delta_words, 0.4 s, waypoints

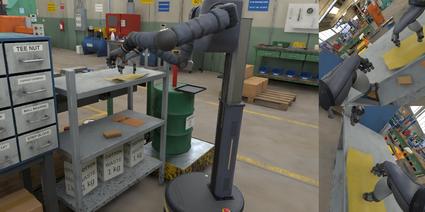R -196 334 1708, -2 100 0, -96 -2 -29, 68, tips 15 5 125, 21 88 125, 4 88 126, -12 89 121, -27 90 108. L -230 271 1499, -16 98 11, 79 19 -58, 44, tips 15 -17 124, 21 -76 125, 4 -76 125, -12 -77 122, -28 -79 109. Camera 1375, 1 31 95, 100 -4 0

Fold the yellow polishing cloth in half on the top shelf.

R left 1 down 27 ccw 1t500500500i500499500m500500500r500499500l500500500 L right 75 down 20 near 64 tipnear 2 cw 2 tipright 3 close 1t500500500l500500500
